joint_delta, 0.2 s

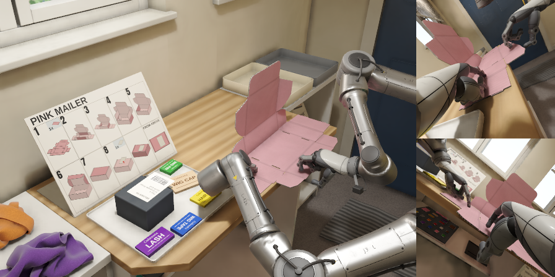R joints 103 18 -93 126 -146 115 -52, 500 45 801, 57 -3 -82, 82 -3 57, 24, tips 15 22 122, 17 78 124, 7 47 80, -11 43 71. L joints 48 56 -33 97 115 -63 -48, 650 185 784, 5 -38 -92, -13 91 -38, 0, tips 27 -85 102, 31 -119 131, 5 -43 69, -10 -40 63. Torso joints 504. Base. Camera 169 1100 1591, 48 -71 -52, -83 -56 0

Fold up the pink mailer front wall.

R512503487487505476505499t500500500m500500500r500500500 L503499483501479498505500t500502501i497526506m500500500r500500500 T501 B500500500
